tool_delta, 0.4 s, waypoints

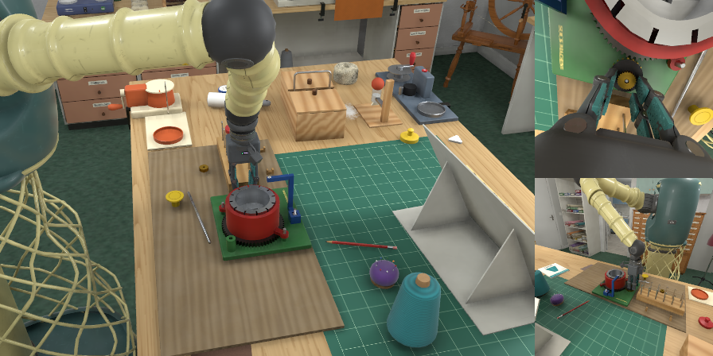R -59 850 1152, 0 100 0, -98 0 -20, 32. Base. Camera 919, 0 58 81, 100 0 0

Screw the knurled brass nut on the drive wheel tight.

R503508500500500428500 B500500500
